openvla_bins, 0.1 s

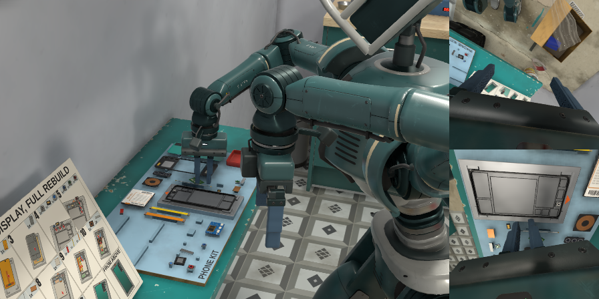R -54 73 1685, -4 90 43, -100 -4 -2, 17. L 65 105 1016, -4 90 43, 7 43 -90, 110. Base. Camera 1625, 4 -90 -43

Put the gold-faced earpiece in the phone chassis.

137 130 132 128 137 133 39 128 128 128 128 128 128 255 128 128 128
